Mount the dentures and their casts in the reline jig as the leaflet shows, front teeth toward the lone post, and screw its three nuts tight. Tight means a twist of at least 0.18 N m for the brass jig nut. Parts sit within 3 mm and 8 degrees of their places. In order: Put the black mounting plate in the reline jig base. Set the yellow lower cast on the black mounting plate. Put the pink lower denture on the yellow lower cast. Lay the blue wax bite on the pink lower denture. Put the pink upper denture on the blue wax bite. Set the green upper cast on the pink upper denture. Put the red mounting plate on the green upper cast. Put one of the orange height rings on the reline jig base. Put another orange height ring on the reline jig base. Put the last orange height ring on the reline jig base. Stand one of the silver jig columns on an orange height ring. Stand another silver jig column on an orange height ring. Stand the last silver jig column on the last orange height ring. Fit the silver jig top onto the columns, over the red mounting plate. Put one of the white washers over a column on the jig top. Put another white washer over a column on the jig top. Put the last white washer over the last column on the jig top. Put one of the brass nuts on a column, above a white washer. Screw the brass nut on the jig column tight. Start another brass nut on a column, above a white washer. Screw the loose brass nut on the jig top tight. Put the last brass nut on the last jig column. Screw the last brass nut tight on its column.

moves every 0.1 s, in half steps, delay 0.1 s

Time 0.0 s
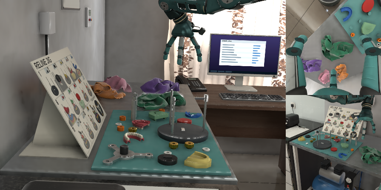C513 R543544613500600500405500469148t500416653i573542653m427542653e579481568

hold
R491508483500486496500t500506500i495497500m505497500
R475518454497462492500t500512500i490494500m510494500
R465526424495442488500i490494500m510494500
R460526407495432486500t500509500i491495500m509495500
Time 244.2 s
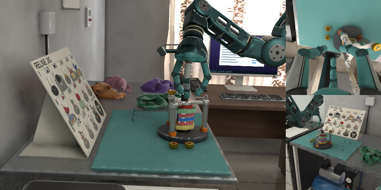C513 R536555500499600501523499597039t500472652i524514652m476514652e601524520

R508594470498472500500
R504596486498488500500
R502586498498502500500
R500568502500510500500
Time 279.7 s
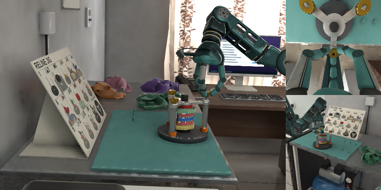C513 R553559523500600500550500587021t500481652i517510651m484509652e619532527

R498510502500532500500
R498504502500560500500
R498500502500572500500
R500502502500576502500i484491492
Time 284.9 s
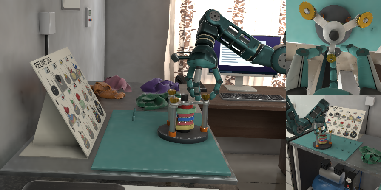C513 R549561523500600500541500591048t500469652i527515652m469518653e615531528

R512500492m506497499
R528500514m507496499
R526500518
Rm501500500
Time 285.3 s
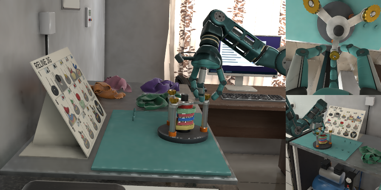C513 R553561522500600500541500591045t500469652i527515652m474515652e618532527

R502500502m499501500
Rm498501500
hold
hold
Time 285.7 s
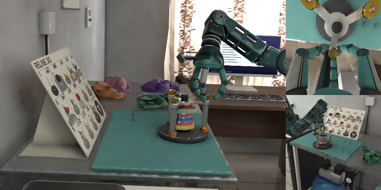C513 R553561523500600500541500591045t500469652i527515652m474515652e619532528

R518500514
R532500526
R514500520
R486500510t500501500
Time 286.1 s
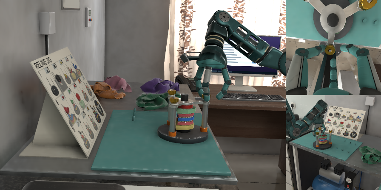C513 R557561526500600500541500591047t500466653i527515652m473516652e622533528

R476500512t500504499
R472500516t500505499
R464500503t500506499
R460500483t500506499
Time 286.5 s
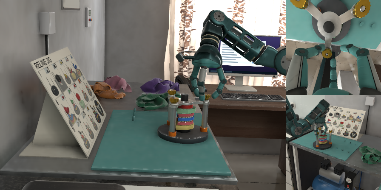C513 R552561527500600500541500591047t500467653i527515652m473516652e618532529

R480500472t500501500
R502500470t500499500
R501500466t500498500
R497500466m505497499
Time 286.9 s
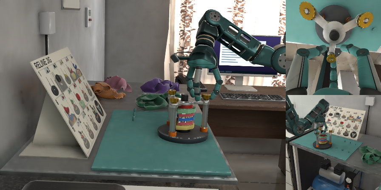C513 R549561523500600500541500591048t500470652i527515652m469518653e615531528

R514500470
R534500477m507496498
R536502497m503498499
R528500514m500500501
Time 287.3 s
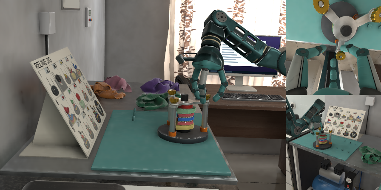C513 R553561517500600500541500591045t500469652i527516652m474515652e619532526

R528500518m499501501
R528500516
R518500530i495497499
R505500542i494497499
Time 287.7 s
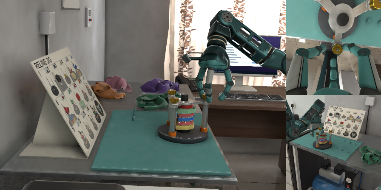C513 R558561521500600500541500591048t500469652i530517653m473515653e623533526

R484500532i497499499
R474500514i500500499
R470502514i501501500
R472502518t500504500
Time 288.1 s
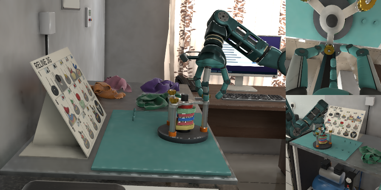C513 R555561526500600500541500591047t500465653i526515652m473515653e621533529

R466502502
R462500483t500506499
R478500470t500502499
R500498470t500500499
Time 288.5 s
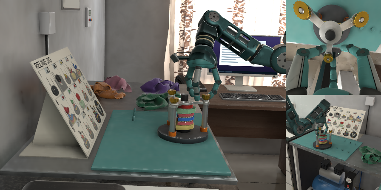C513 R548562525500600500541500591046t500470653i527516652m472516653e615531529

R502498468t500498500
R499500466m505497498
R515502468m506496498
R534502475m507496498
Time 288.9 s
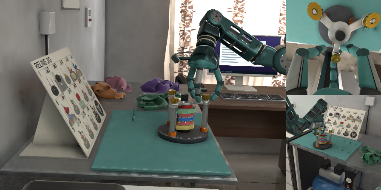C513 R549561519500600500541500591048t500469652i527516652m470518653e615531527

R536500497m503498499
R526498516m500500501
R526500518
R528502516i496498499
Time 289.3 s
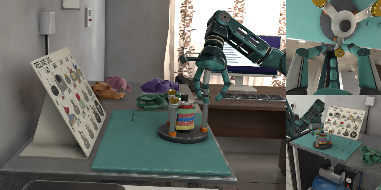C513 R555561519499600500541500591048t500469652i531518653m474515652e621533526

R518502530i495497499m499500500
R505502544i494497498
R486500532i498499499
R474500514
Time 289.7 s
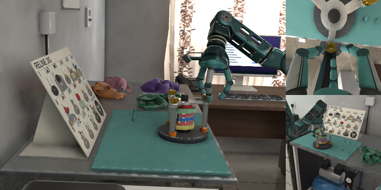C513 R558562525500600500541500591046t500467653i526515652m473516653e623533528

R470500514t500503500i501501501
R476500516t500504500
R488502494t500505499
R498502468t500506499
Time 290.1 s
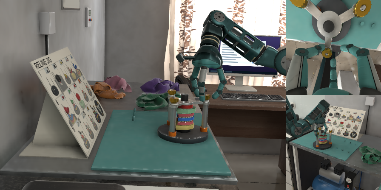C513 R553562527500600500541500591048t500466654i527516653m473516653e619532529

R504500470t500504499
R502498486t500500499
R500500496t500498500
hold
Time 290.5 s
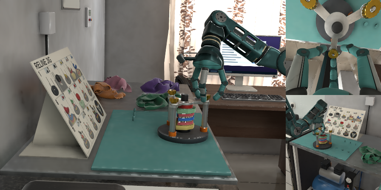C513 R553562523500600500541500591045t500470652i527516653m473516653e619532528

hold
hold
R520498516
R534498525
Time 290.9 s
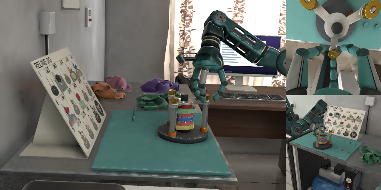C513 R554562523500600500541500591046t500469652i527516653m473516653e619532527

R516500520
R486500510
R474500514t500504499
R470500518t500505499
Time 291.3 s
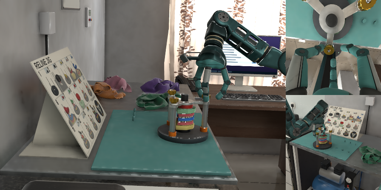C513 R556562526500600500541500591048t500465653i527516653m473516653e621533528

R464502505t500506499
R460500483t500507499
R478498470t500502500
R500498470t500499500
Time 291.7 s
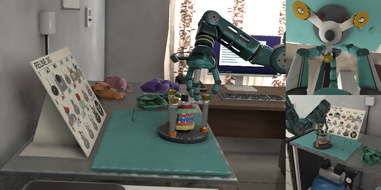C513 R548562526500600500541500591046t500471652i527516653m472516653e615531529

R504500468
R499500466m505497499
R515500468t500499500m506496498
R536500475m507496498
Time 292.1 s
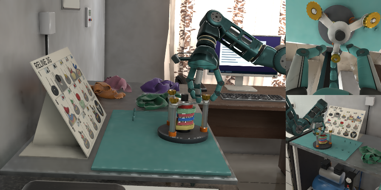C513 R550562519500600500541500591048t500469652i527516653m469518653e615531527

R536500495m503498499
R526500514m499500500
R528500518
R528500516i496498499
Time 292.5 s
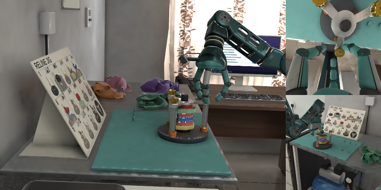C513 R555562519499600500541500591048t500469652i531518654m474515652e621533526

R518502530i494497498
R503502544i493496498
R486500532i497498499
R474500514i501500500
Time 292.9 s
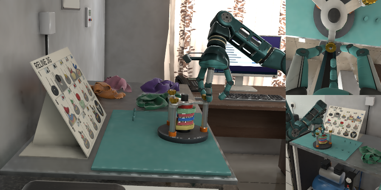C513 R558562526500600500541500591046t500467653i526515652m473516652e623533528

R470500516
R472500518t500504499
R466500502t500506499
R460500483
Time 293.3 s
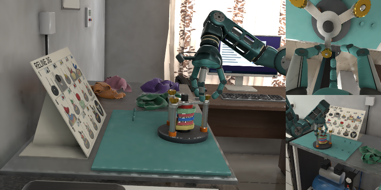C513 R553562528500600500541500591048t500465653i527516652m473516652e619532529

R478500472
R500500470t500499500
R503500466
R499502466m504497499
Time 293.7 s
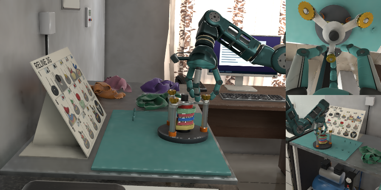C513 R549562523500600500541500591048t500470652i527516652m469518653e615531528

R514502470m506497499
R534502475m507496499
R536500495m503498500
R526498514m500500501
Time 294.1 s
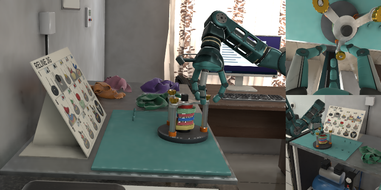C513 R553562517500600500541500591045t500469653i528516652m474515652e619532526

R528500518m499501500
R526500514i496498499
R500498516i495497499
R472496518500498500500i494496499
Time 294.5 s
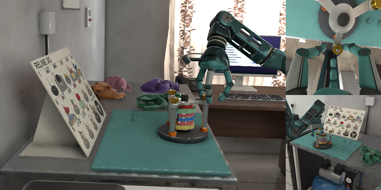C513 R557562521500600500541500591048t500469653i531518653m473515652e623533526

R472498514500484500500
R488500506500470500500i499500500
R498500502500476500500
Ri501501500
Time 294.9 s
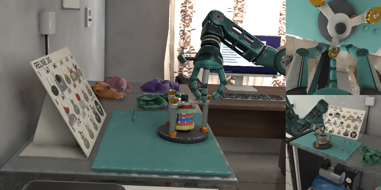C513 R553562523500600500528500596045t500469652i526515652m473515652e618532528

hold
hold
R500500498t500503500i498499500m502499500
R500502496t500508500i493496500m507496500
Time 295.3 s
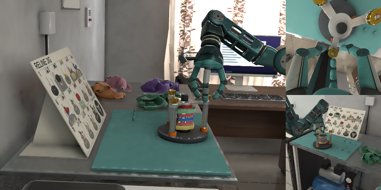C513 R554561523500600500527500596045t500469652i527515652m473515652e617531528

Rt500512500i490494500m510494500
Rt500512500i490494500m510494500
Rt500503499i497498499m503498499
R500498500500506500500t500507496i491495495m509495495
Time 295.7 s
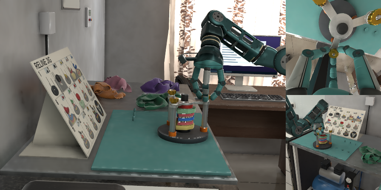C513 R554562522500600500527500596024t500481653i519511653m482511653e617531528

R500500500500540500500t500512493i483490490m517490490
R500500500500578500500t500516492i479488488m520488488
R500498498500596500500i481489489
R500498498500598500500
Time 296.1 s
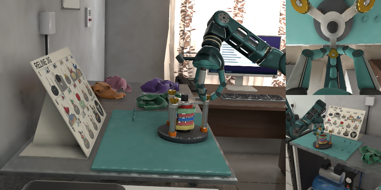C513 R554562523500600500561500579021t500482651i517510651m483510651e621533527

R500498498502598502500
R500498498502590502500
R500498498500556502500
R500496498500520502500
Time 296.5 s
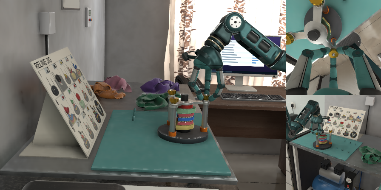C513 R553562522500600500597500524021t500482651i517510651m484509651e629535523

R500498498500504500500
hold
Rt500511495i486492492m514492492
R500496498500502500500t500504499i495497498m505497498
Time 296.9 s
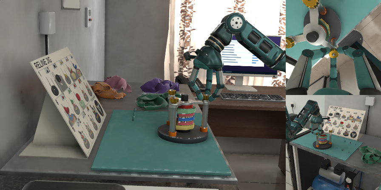C513 R553562522500600500598500520021t500482651i517510651m484509651e629535523

Rt500499500i501500500m499500500
Rt500499500m499501500
Rt500498500i501501500m499501500
R500500502t500498500m498501500
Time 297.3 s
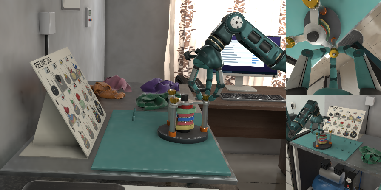C513 R553561522500600500598500519025t500480651i519511652m482510652e629535523

R500502502500492500500t500497499i501501499
R500502502500458500500
R502500502502422500500t500499500
R500500502500404500500t500499501m499501500
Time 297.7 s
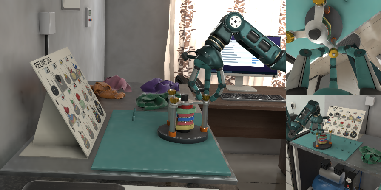C513 R554562522500600500592500539029t500477651i520512651m480511652e628535524

R500500500500402498500t500498501i501501501m498501500
R498498500500402500500t500497501i502501501
R498500500500408500500m498501501
R500500500498444500500
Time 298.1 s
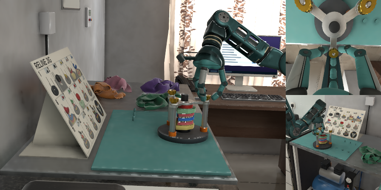C513 R553561522499600501542500591033t500475652i521512652m479512652e621533527

R500500500498480498500
hold
hold
R500500500500502500500t500502501i499499501m503498500
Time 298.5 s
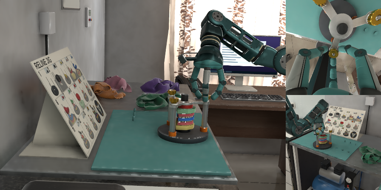C513 R553561523500600500526500596034t500474652i522513652m478513653e617531528

R500500500500504500500t500507501i494496501m505497500
Rt500505500i496498500
Rt500506500i495497500m505497500
Rt500502499i498499499m501499499
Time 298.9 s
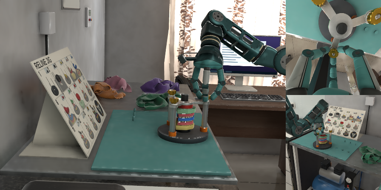C513 R553561523500600500528500596025t500480653i519511653m482511653e617531528

R500500500500506500500t500506497i492495496m507496496
R500500500500540500500t500510495i486492493m512493493
R500498500502576500500t500513494i484491491m515491492
R502498500502594500500i484491492m515491492
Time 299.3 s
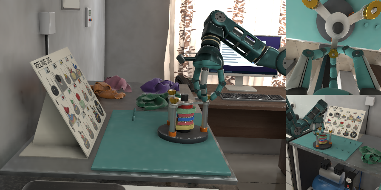C513 R553562523500600500547500588022t500481652i517510652m483510652e619532528

R502498500500598502500t500513494i482490490m517490491
R502498498500598502500t500515493i480489489m519489489
R500498498500592502500t500517492i479488488m520489489
R498498498500558502500
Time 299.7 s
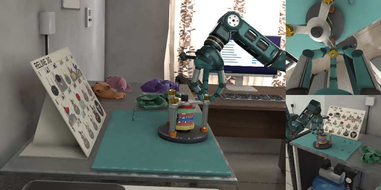C513 R554562523500600500593500537021t500481652i516509652m484509651e627535524

hold
hold
hold
R498498500502504500500t500509496i489494495m510494495
Rt500499500i499500500m501500500
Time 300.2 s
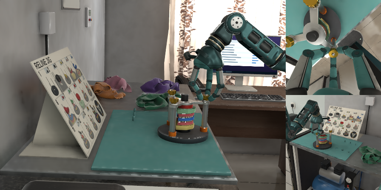C513 R554562522500600500598500521021t500481652i517510652m484509652e629535523

R498498500500504500500i501500500m499500500
Rt500498500i501501500m499501500
R498500502500500500500t500498500i501501499m499501499
R498500502500492500500t500497500i501501499m498501499
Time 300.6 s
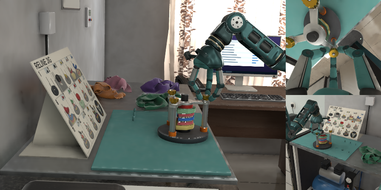C513 R553561522500600500598500519025t500480652i519511653m482510652e629535523

R498500502500464500500t500495500i504502500m496502500
R500500500500436500500m495503500
R500500500500422500500m497502500
R500500502500420500500m499501500
